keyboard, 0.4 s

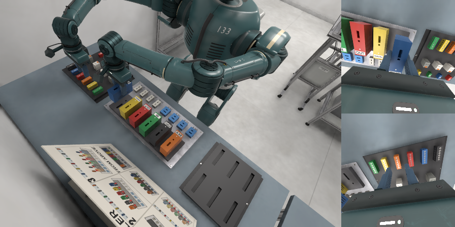R -324 601 580, 0 100 0, -75 0 67, 36. L -140 563 465, 0 100 0, -74 0 67, 34. Base. Camera 668, 10 84 54, 99 -11 0

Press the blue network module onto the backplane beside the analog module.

L> a1 f35 s1 x33
